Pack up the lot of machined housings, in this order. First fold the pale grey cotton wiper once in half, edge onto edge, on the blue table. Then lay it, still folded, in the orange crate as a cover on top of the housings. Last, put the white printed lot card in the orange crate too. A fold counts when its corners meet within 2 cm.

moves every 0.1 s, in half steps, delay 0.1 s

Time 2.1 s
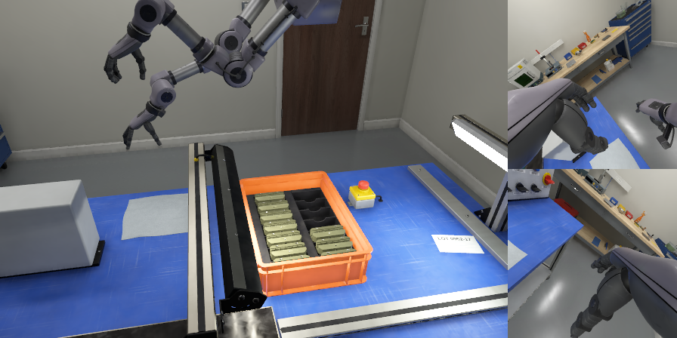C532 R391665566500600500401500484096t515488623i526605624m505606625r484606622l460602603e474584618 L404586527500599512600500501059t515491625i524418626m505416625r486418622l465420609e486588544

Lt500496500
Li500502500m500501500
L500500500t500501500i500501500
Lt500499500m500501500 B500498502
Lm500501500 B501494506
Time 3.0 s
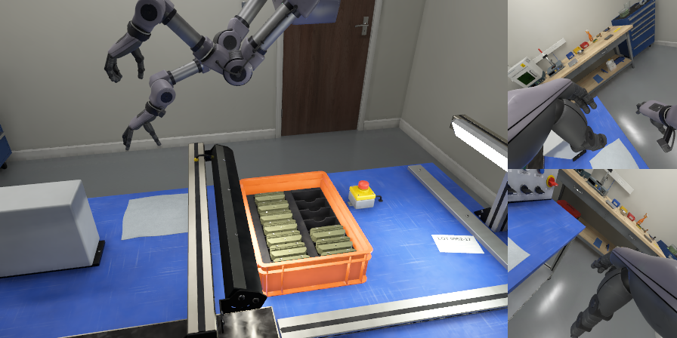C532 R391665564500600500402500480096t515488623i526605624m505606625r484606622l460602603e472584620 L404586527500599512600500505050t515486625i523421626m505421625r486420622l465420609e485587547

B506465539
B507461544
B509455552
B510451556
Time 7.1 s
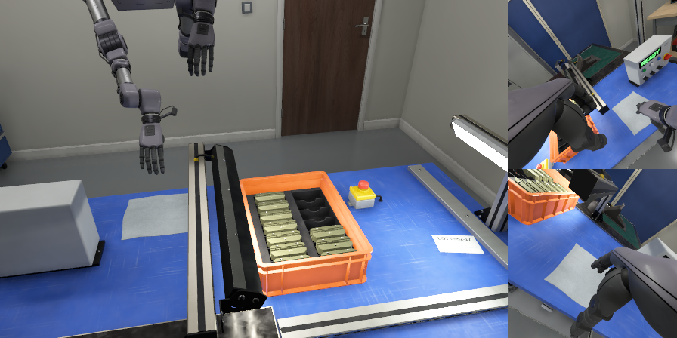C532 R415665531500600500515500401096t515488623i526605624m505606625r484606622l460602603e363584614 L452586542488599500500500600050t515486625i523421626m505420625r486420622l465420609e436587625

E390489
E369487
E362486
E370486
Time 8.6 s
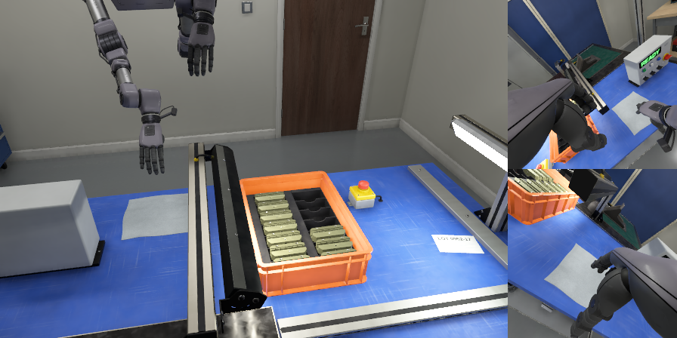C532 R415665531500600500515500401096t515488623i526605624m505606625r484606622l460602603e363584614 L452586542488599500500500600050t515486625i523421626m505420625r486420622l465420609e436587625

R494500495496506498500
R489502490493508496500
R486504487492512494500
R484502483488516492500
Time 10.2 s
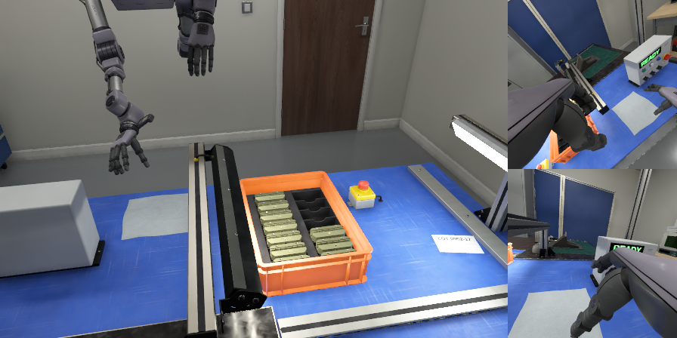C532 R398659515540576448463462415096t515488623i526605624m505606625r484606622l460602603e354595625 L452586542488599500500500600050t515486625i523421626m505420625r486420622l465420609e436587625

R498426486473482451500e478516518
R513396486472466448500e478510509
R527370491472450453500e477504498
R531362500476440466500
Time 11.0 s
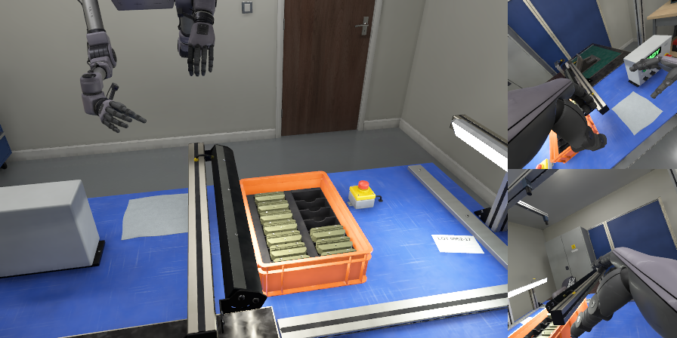C532 R407615517591537480503448415096t515488623i526605624m505606625r484606622l460602603e346598625 L452586542488599500500500600050t515486625i523421626m505420625r486420622l465420609e436587625

R485446517490464553500
R466458510493474555500
R451464505499484557500
R437466502503494557500
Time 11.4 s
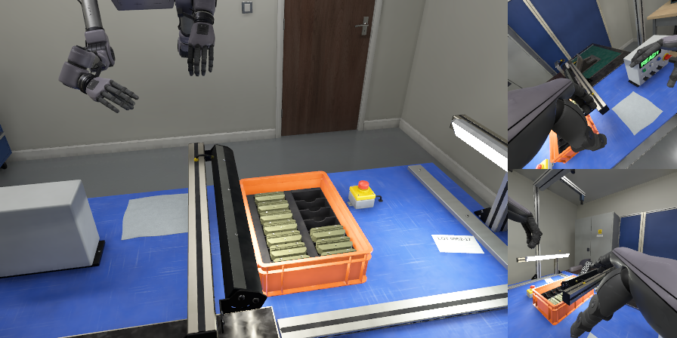C532 R402605521573568498542452423096t515488623i526606624m505606625r484606622l460602603e347595620 L452586542488599500500500600050t515486625i523421626m505420625r486420622l465420609e436587625

R428464502506504552500
R423462502508510548500
R420460505509514545500
R423462507510518538500
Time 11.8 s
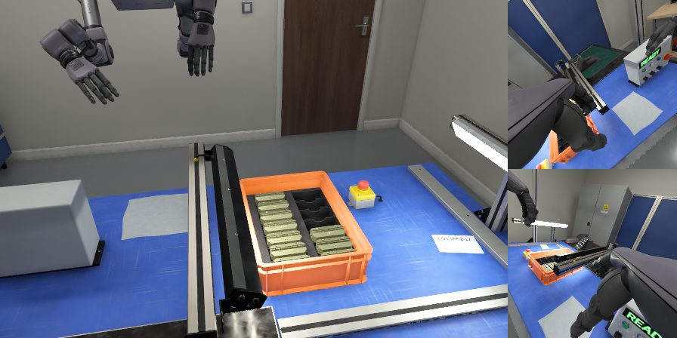C532 R385599522543590500552474419096t515488623i526606624m505606625r484606622l460602603e347592616 L452586542488599500500500600050t515486625i523421626m505420625r486420622l465420609e436587625

R426462510510522534500
R434462512508522529500
R440464513508522524500
R451470514508520520500
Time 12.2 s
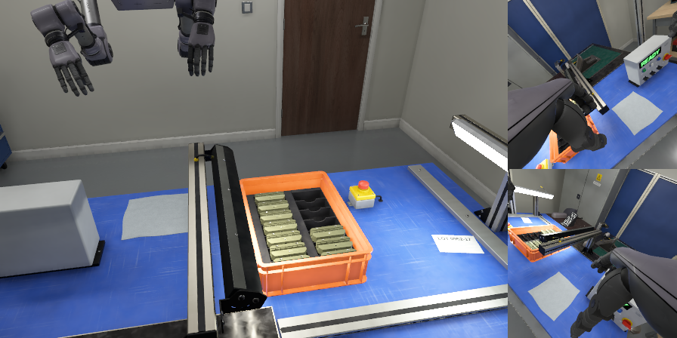C532 R368591525522598501542491410096t515488623i526606624m505606625r484606622l460602603e348589613 L452586542488599500500500600050t515486625i523421626m505420625r486420622l465420609e436587625

R460474514505516516500
R470480512504512511500
R480486508504508506500
R491492505503506504500
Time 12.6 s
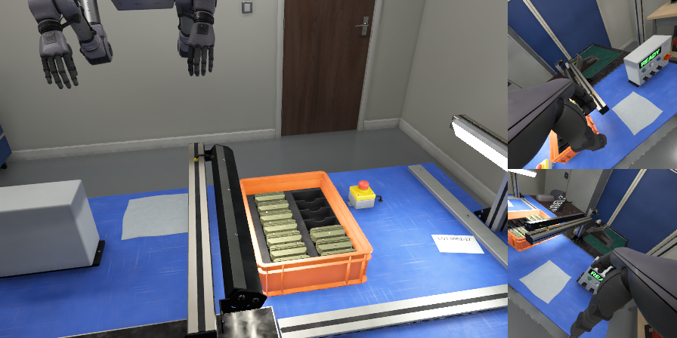C532 R359587528513599503531499405096t515488623i526606624m505606625r484606622l460602603e349588612 L452586542488599500500500600050t515486625i523421626m505420625r486420622l465420609e436587625

R497496501501502503500
hold
hold
hold
R500502500 L500502500
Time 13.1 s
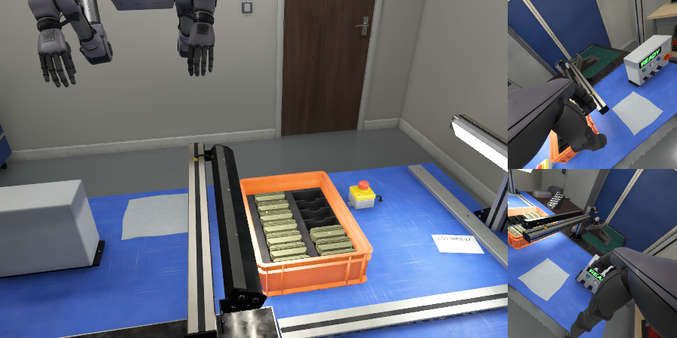C532 R359586528511599504530500405096t515488623i526606624m505606625r484606622l460602603e349587611 L452586542488599500500500600050t515486625i523421626m505420625r486420622l465420609e436587625

R500508500e500508500 L500508500e500508500
R500516500e500518500 L500516500e500518500
R500526500e500526500 L500524500e501526498
R500530500e500532500 L500530500e501532498
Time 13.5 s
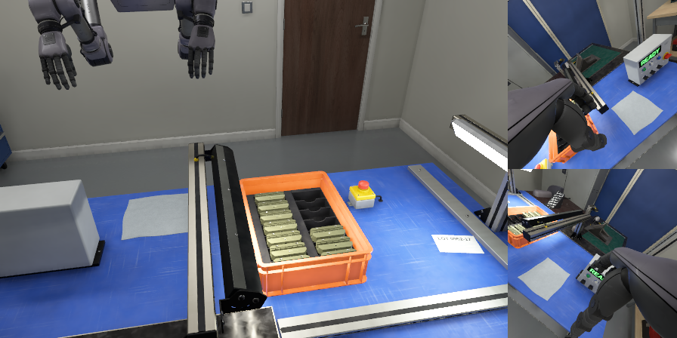C532 R359588528511599504530500405096t515488623i526606624m505606625r484606622l460602603e349589611 L452588542488599500500500600050t515486625i523421626m505420625r486420622l465420609e436589625

R500538500e500538500 L500538500e500538500
R500546500e499544502 L500546500e499544502
R500552500e500546504 L500552500e500548504
R500552500e500546504 L500552500e500546504
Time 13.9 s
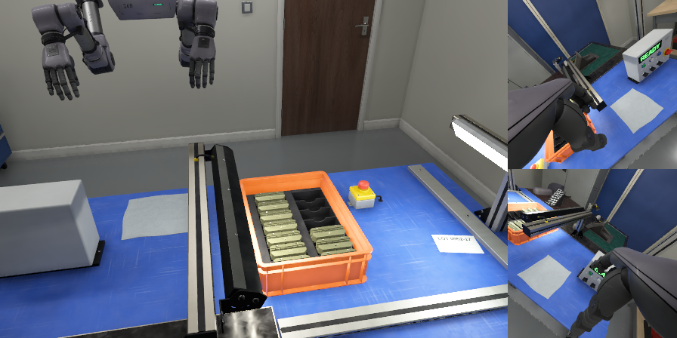C532 R359597528511599504530500405096t515488623i526606624m505606625r484606622l460602603e349597611 L452597542488599500500500600050t515486625i523421626m505420625r486420622l465420609e436597625

R500546500e499544502 L500546500e501544503
R500540500e500542500 L500540500e500542500
R500540500e500542500 L500540500e500542500
R500542500e500542500 L500544500e500544500
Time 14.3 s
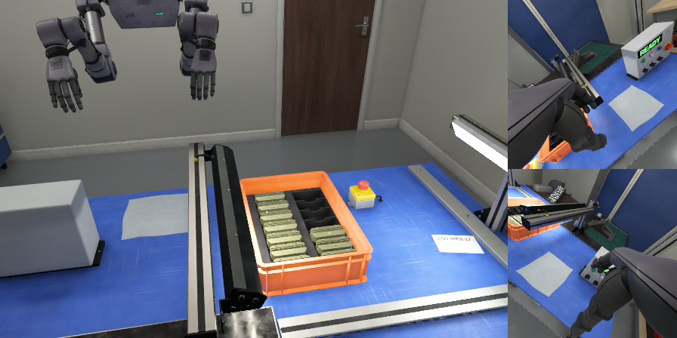C532 R359607528511599504530500405096t515488623i526606624m505606625r484606622l460602603e349606612 L452607542488599500500500600050t515486625i523421626m505420625r486420622l465420609e436606626

R500544500e500544500 L500544500e500544500
R500544500e500544500 L500544500e500544500
R500542500e500544500 L500542500e500542500
R500544500e500544500 L500544500e500544500
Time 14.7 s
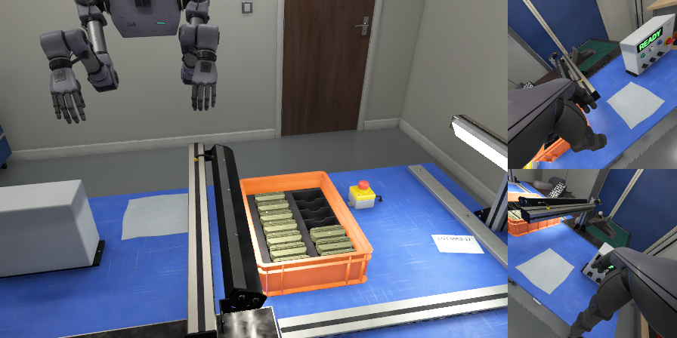C532 R359616528511599504530500405096t515488623i526606624m505606625r484606622l460602603e349616612 L452616542488599500500500600050t515486625i523421626m505420625r486420622l465420609e436615626

R500542500e500544500 L500542500e500544500
R500546500e500544500 L500544500e500544500
R500542500e500542500 L500542500e500542500
R500542500e500542500 L500542500e500542500
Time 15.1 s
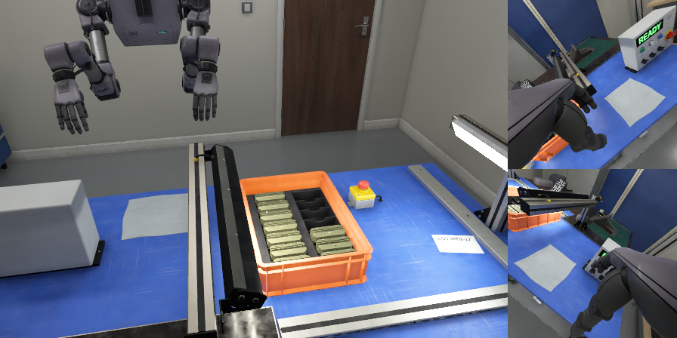C532 R359625528511599504530500405096t515488623i526606624m505606625r484606622l460602603e349625612 L452625542488599500500500600050t515486625i523421626m505420625r486420622l465420609e436625626

R500538500e501540498 L500540500e500542500
R500542500e500542500 L500542500e500542500
R500542500e500542500 L500542500e500542500
R500544500e500542500 L499542502e500542500
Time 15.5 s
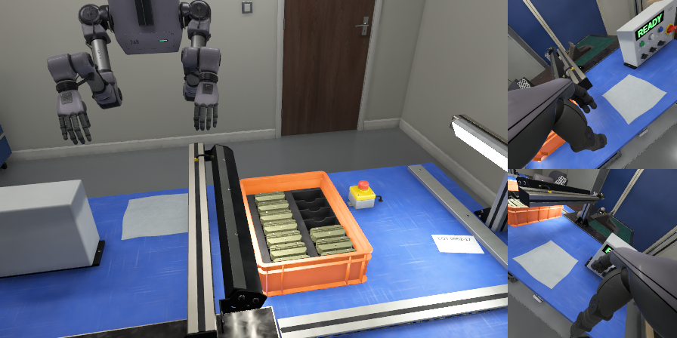C532 R359634528511599504530500405096t515488623i526606624m505606625r484606622l460602603e349634612 L452634542488599500500500600050t515486625i523421626m505420625r486420622l465420609e436634626

R500540500e500542500 L500540500e500542500
R500542500e500544500 L500542500e500542500
R500540500e500542500 L500542500e500542500
R500544500e500544500 L500544500e500544500
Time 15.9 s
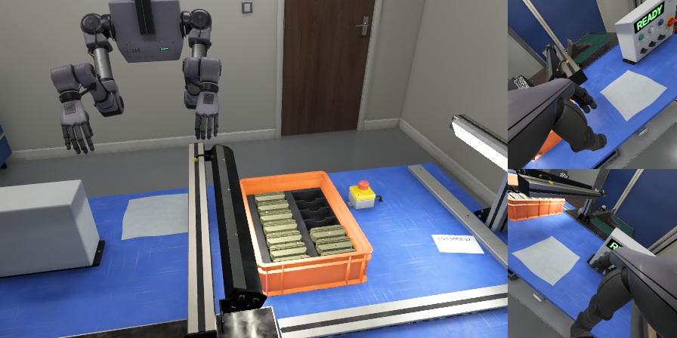C532 R359643528511599504530500405096t515488623i526606624m505606625r484606622l460602603e349643612 L452643542488599500500500600050t515486625i523421626m505420625r486420622l465420609e436642626

R500544500e500544500 L500544500e500544500
R500544500e500544500 L500542500e500544500
R500546500e500544500 L500544500e500544500
R500542500e500542500 L500542500e500542500
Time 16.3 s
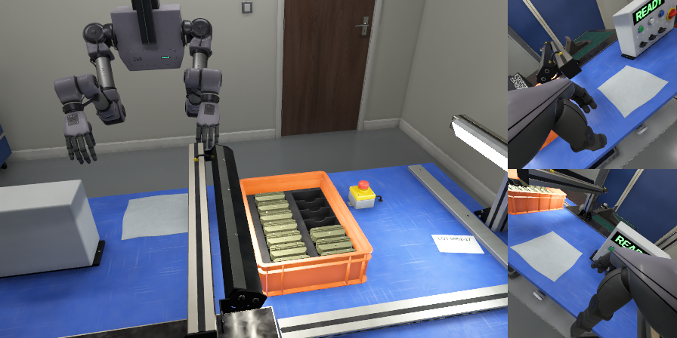C532 R359652528511599504530500405096t515488623i526606624m505606625r484606622l460602603e349652612 L452652542488599500500500600050t515486625i523421626m505420625r486420622l465420609e436652626

R500542500e500542500 L500544500e500542500
R500540500e500540500 L500540500e500542500
R500540500e501542498 L500540500e501542498
R500532500e502538496 L500532500e500538496
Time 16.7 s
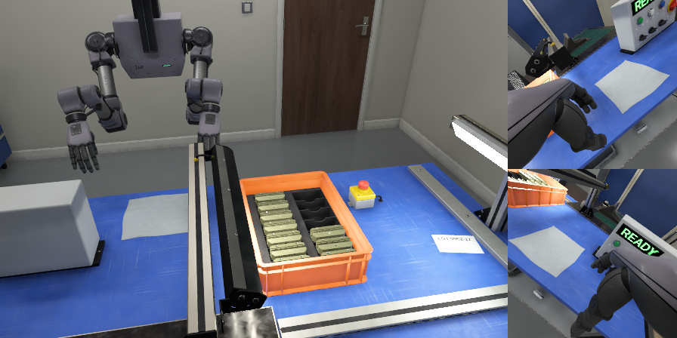C532 R359661528511599504530500405096t515488623i526606624m505606625r484606622l460602603e349661612 L452661542488599500500500600050t515486625i523421626m505420625r486420622l465420609e436661626

R500526500e503532495 L500526500e501532494
R501518498e502522496 L501516498e502522496
L500510500
R500504500
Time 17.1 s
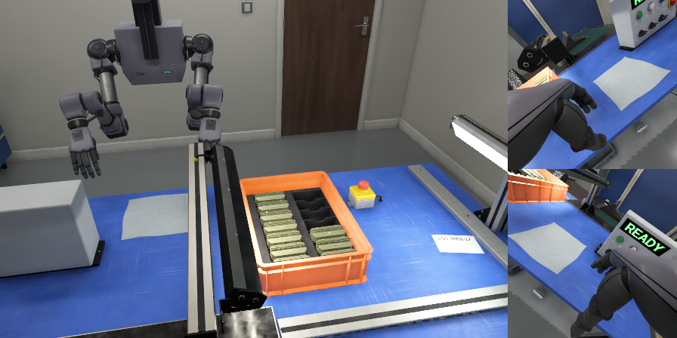C532 R359666528511599504530500405096t515488623i526606624m505606625r484606622l460602603e349668611 L452666542488599500500500600050t515486625i523421626m505420625r486420622l465420609e436668625

hold
hold
hold
hold
R513506491t500503501i500497501m500496500r500497500l501498501 L495506487
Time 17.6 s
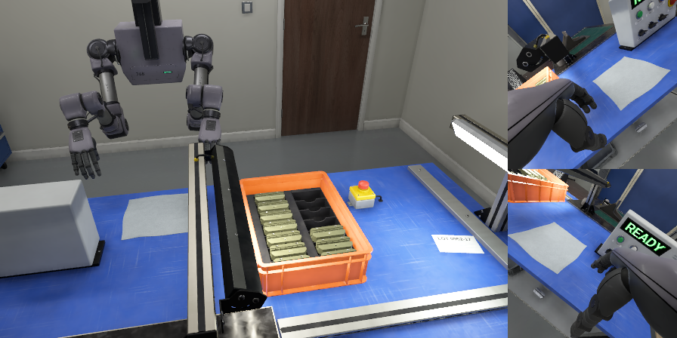C532 R359666528511599504530500405096t515488623i526606624m505606625r484606622l460602603e349668611 L452666542488599500500500600050t515486625i523421626m505420625r486420622l465420609e436668625

R528512478499498502500t500507501i499493501m500493500r501493500l501495503 L489512472
R545520462t500510501i499491501m500490500r501490500l502493503 L481518453499502497500
R560526451496498503500t500510500i499490500m500490500r501490500l501494503 L474526438497502496500
R568530444496498505500t500510500i499491500m500490500r501490500l501494503 L468532429498502495500
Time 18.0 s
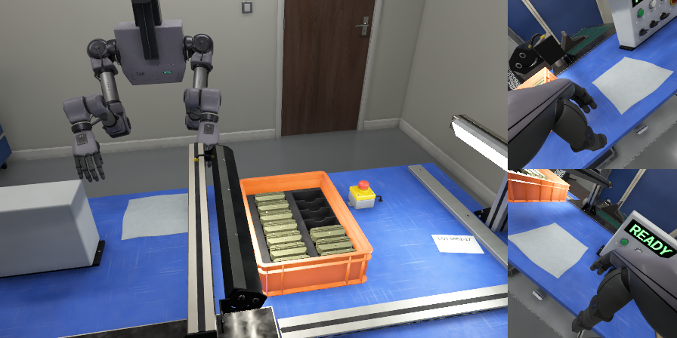C532 R364669524511599504531500405089t515495624i525598626m505599625r485599622l461597606e353666610 L450669537489599500500500600050t515486625i523421626m505420625r486420622l465420609e434666623

R576534439496498505500t500510500i499490500m500490500r501490500l501494503 L465536421498504495500
R577534438496498503500t500511500i499490500m500489500r501489500l502492502 L464534418497504496500
R576534439496496503500t500506500i499491500m500494500r500494500l502491501 L464534418495502496500
R573532442496496503500t500504500i500497500m500495500r500495500l501496500 L467532426495502496500
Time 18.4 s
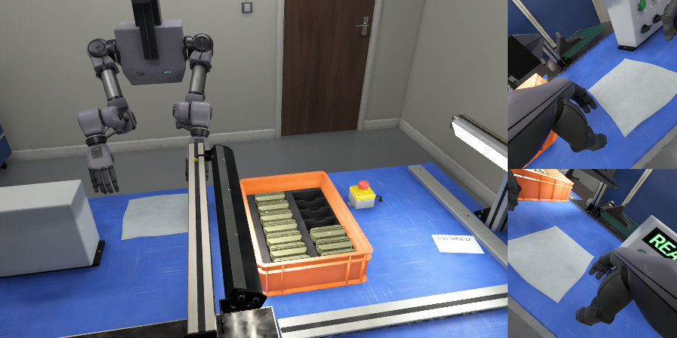C532 R379676511508600502532500405063t515508624i524585626m505586625r486586622l463588609e361658606 L443676521492600500503500600050t515486625i523421626m505420625r486420622l465420609e431659616

R564528447495498502500t500504500i500497500m500496500r500496500 L472528435497502496500
R549522459495498502500t500506500i500498500m500498500l500498499 L480522450497502496500
R533514474t499500500i500499500m500499500r500499500l500499500 L485514466
R515508487t500501500i500499500m500499500l501497500 L492508485
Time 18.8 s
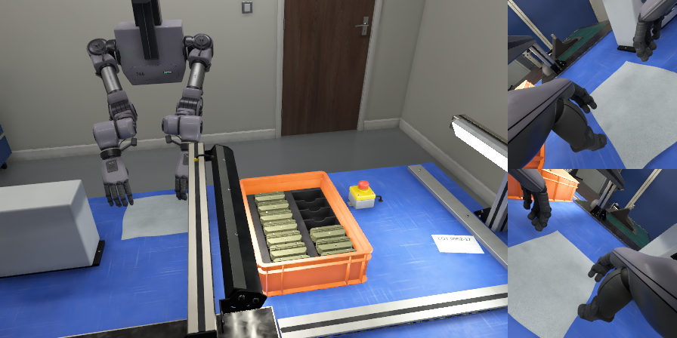C532 R393682500506600501535499406051t515514624i523580626m505580625r486580622l464583609e365647600 L438682507495600499505501600050t515486625i523421626m505420625r486420622l465420609e430649609

hold
hold
L500500500
R500502500t500501500i500498500m500498500r500498500l500499500 L498502499t500498500i500502500m500502500r500502500l501502500
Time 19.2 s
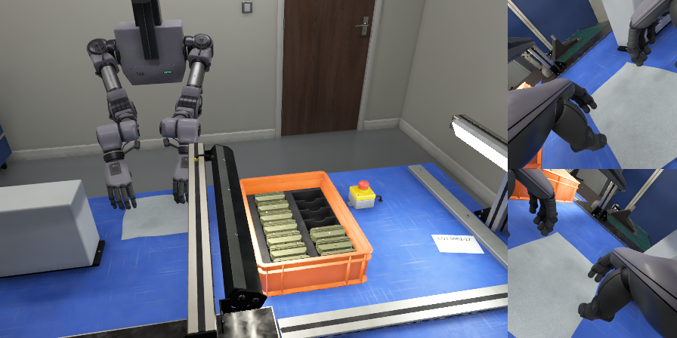C532 R394683498506600500535498406050t515514624i523579626m505580625r486580622l465580609e366645599 L437683505495600498505502600050t515486625i523421626m505420625r486420622l465420609e430647608

R498510495499504502500t500505500i499494500m500495500r500495500l501495500 L498510495500496500500t500495500i499506500m500505500r500505500l501506500
R498520490499508502500t500508500m500492500r501492500l502492500 L496520489499494497500t499492500m500508500r501508500
R497528483498510504500t500509500i499494500m500495500r500495500l501496500 L496528485499492497500t499495500i499506500m500505500r500505500l501505500
R495532482498510504500t500504500i499494500m500495500r500495500l501496500 L495532484499490497500t500496500i499505500m500505500r500505500l501505500
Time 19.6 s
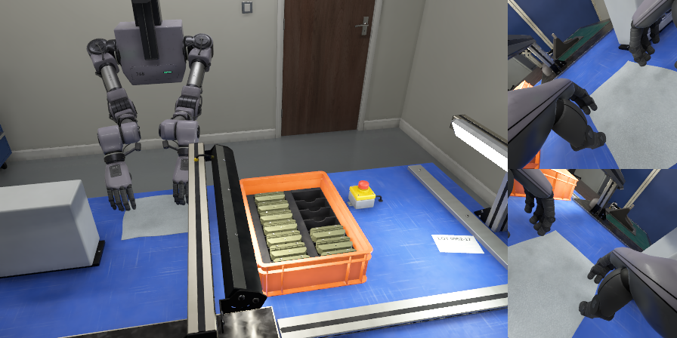C532 R394685497505600499532498405041t515519624i523574626m505575625r487575622l466575609e366645598 L436685504496600498502502600041t515481625i523426626m505425625r487425622l466425609e429647608

R497534483498508504500t500503500m500496500r500496500l501496500 L496534485499490497500i500501500m500501500r500504500
R497532488499506502500t500502499i500497499m500498499 L495532487499492497500t501493499i500504499m500502500l501503500
R499526493499504502500t500509498i500495498m500497499r500498500 L498524490499494497500t500499500i500502500r500501500l500501500
R500518496t500501500i500500499m500499500 L500518496t500498500i500502500
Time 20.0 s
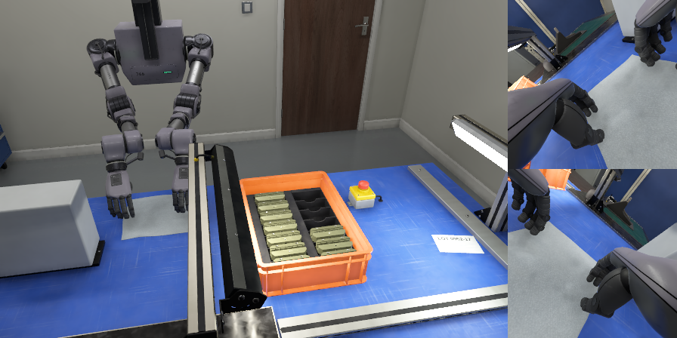C532 R393692494503600499527498404030t515524624i522568626m505569625r487570622l467570609e365641596 L435691501498600498496502600032t515476625i523430625m505429625r487431622l467430609e429643606

R501510498500502500500t500502500i500499500 L500512500t500492498i500504499m500503499
R500504500t500505499i500497500m500499500 Lt500499500i500499500m500502500
Rt500498501i500501501m500500501 Li500499500
hold
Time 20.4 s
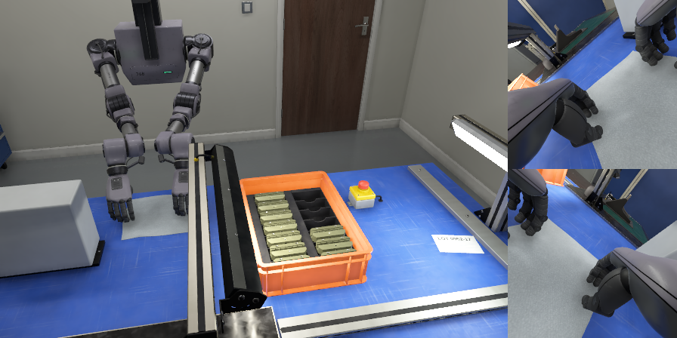C532 R393694494502600499525498403023t515529623i522566625m505568625r487569622l467569609e365640595 L435694500498600498494502600023t515471623i522434625m505432625r487431622l467430609e429642606

Rm500501500
R500502500 L500502500t500501500
R500506500 L500506500
R500506500 L500506500
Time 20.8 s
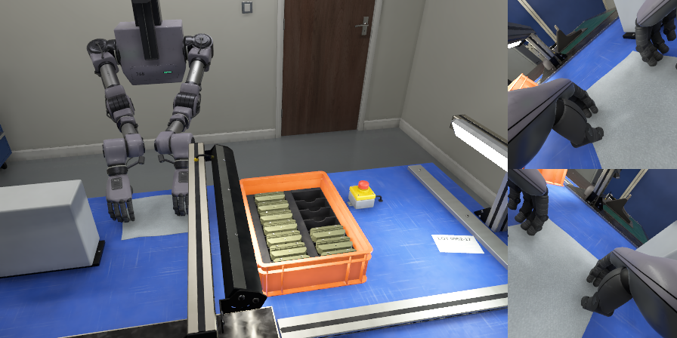C532 R393694494502600499525498403027t515526625i522568625m505569625r487569622l467569609e365640595 L435694500498600497495502600027t515474624i522432625m505432625r487431622l467430609e429642606

R500506500 L500506500
R500506500 L501506498
R500508500 L500508500
L501510503
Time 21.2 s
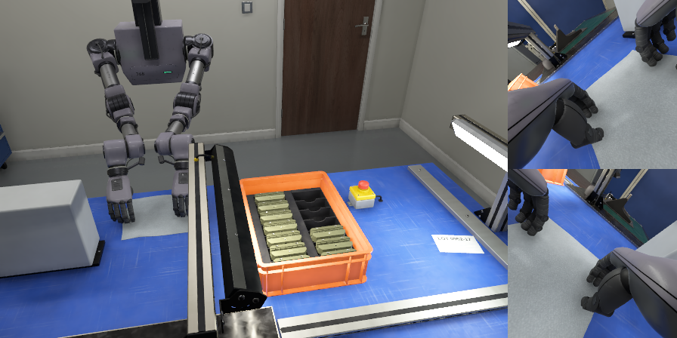C532 R393695493502600498525498403028t515525625i522568625m505569625r487569622l467569609e365639595 L435695500498600497495503600028t515475624i522432625m505432625r487431622l467430609e429642606

R498510504t500503500i500498500m500499500r500498500l500498500 Lt500498500i500501500m500502500r500502500l500502500
R499510506i500499500m500500501r500496500l501496500 L499510506m500501500r500505500l501505500
R497510510t500507499i500497500m500499500r501494500l501495500 L500508509t500494499i500502500m500501500r501506500l501506500
R498510513t501512497i500495499m500497499l501495500 L498508513t501489498i500505499m500502499
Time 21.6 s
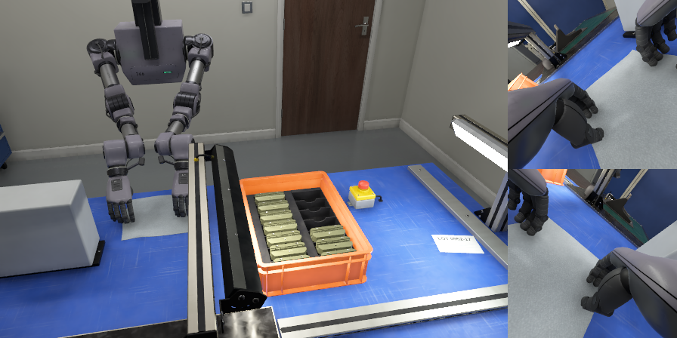C532 R393695493502600499525498403027t515526625i522567625m505568625r487567622l468567610e365639595 L435695500498600497494502600027t515475624i522433625m505433625r487433622l468432609e429642606

R498508513t501514496i499493498m500496498r500496500 L498508513t501491498i500504499r500503500l501503500
R499508511m500496499 L497508510t501490498i500505499m500503499r500502500
R498506508l500499500 L498506508i500504499m500503499r500502500l500502500
R497506510t500502500i500498500r500499500l500499500 L497506510t500495499m500503500
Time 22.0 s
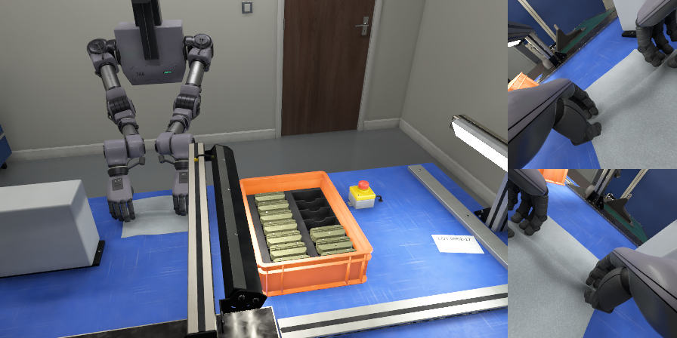C532 R393696495502600498525498403008t516539621i522560624m505565624r488561622l469562609e365643597 L435696502498600497494503600013t516464622i522437624m505435624r488438622l469437609e428645607

R497508510500500500500m500499500r500499500l500499500 L499508511t500497499i500503499r500502500l500502500
R498508508t500501500i500498500l500499500 L498508508i500502500m500502500r500502500
Rt500502500i500498500m500498501r500498500l500498500 L499508506t500498499i500502500r500502500l500502500
R499510506 L499510506502500501500m500501501
